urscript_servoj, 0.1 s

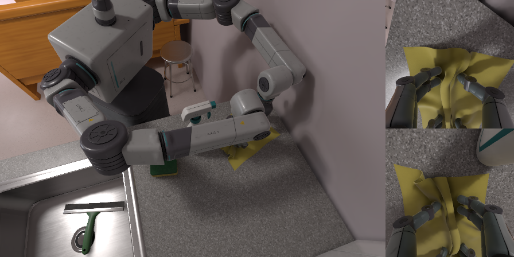R joints 119 24 -107 71 -73 85 63, 647 -83 926, -1 0 -100, -95 32 1, 30, tips 0 -26 144, 12 22 145, -12 21 145. L joints 117 13 -108 55 -70 86 20, 687 41 926, -1 0 -100, 95 -33 -1, 30, tips 0 23 144, 12 -23 145, -12 -24 145. Torso joints 162. Camera 664 -423 1602, -23 41 -88, 88 47 -1
servoj([2.0732, 0.4122, -1.8731, 1.2356, -1.2735, 1.4801, 1.1017]) # right
rq_move(194) # right
set_thumb([0.000, -0.026, 0.144]) # right
set_index([0.012, 0.022, 0.145]) # right
set_middle([-0.012, 0.021, 0.145]) # right
servoj([2.0402, 0.2204, -1.8884, 0.9555, -1.2288, 1.5001, 0.3528]) # left
rq_move(194) # left
set_thumb([0.000, 0.023, 0.144]) # left
set_index([0.012, -0.023, 0.145]) # left
set_middle([-0.012, -0.024, 0.145]) # left
set_torso([0.162])

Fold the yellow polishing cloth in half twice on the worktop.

servoj([2.0721, 0.4139, -1.8750, 1.2480, -1.2766, 1.4771, 1.1104]) # right
rq_move(190) # right
set_thumb([0.000, -0.026, 0.145]) # right
set_index([0.012, 0.023, 0.146]) # right
set_middle([-0.012, 0.022, 0.146]) # right
servoj([2.0431, 0.2273, -1.8878, 0.9697, -1.2296, 1.4999, 0.3587]) # left
rq_move(192) # left
set_index([0.012, -0.024, 0.146]) # left
set_middle([-0.012, -0.025, 0.146]) # left
